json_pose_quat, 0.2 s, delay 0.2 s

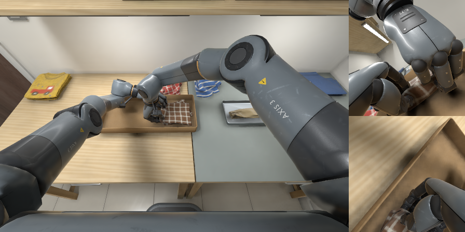R 534 65 37, 13 -57 -81, 5 82 -57, 2, tips 15 39 123, 25 59 125, 6 57 124, -14 43 56. L 616 65 37, -7 -57 -82, 4 82 -58, 2, tips 19 -43 122, 25 -61 125, 6 -61 126, -14 -43 57. Base. Head 0 54. Camera 123 0 634, 58 0 -81, 0 -100 0
{"right": {"position": [0.534, 0.065, 0.037], "rotation": [0.070, 0.002, 0.951, -0.301], "gripper": 0.002, "thumb": [0.015, 0.039, 0.123], "index": [0.025, 0.059, 0.125], "middle": [0.006, 0.057, 0.124], "ring": [-0.014, 0.043, 0.056]}, "left": {"position": [0.616, 0.065, 0.037], "rotation": [0.025, -0.031, -0.953, 0.301], "gripper": 0.002, "thumb": [0.019, -0.043, 0.122], "index": [0.025, -0.061, 0.125], "middle": [0.006, -0.061, 0.126], "ring": [-0.014, -0.043, 0.057]}, "base": [0.000, 0.000, 0.000], "head": [-0.001, 0.949]}

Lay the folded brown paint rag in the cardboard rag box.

{"right": {"position": [0.534, 0.065, 0.038], "rotation": [0.082, -0.035, 0.950, -0.298], "gripper": 0.000, "thumb": [0.022, 0.073, 0.105], "index": [0.023, 0.039, 0.116], "middle": [0.006, 0.040, 0.115], "ring": [-0.013, 0.043, 0.056]}, "left": {"position": [0.618, 0.073, 0.036], "rotation": [0.014, 0.006, -0.953, 0.302], "gripper": 0.000, "thumb": [0.022, -0.072, 0.105], "index": [0.023, -0.041, 0.117], "middle": [0.006, -0.041, 0.115]}}
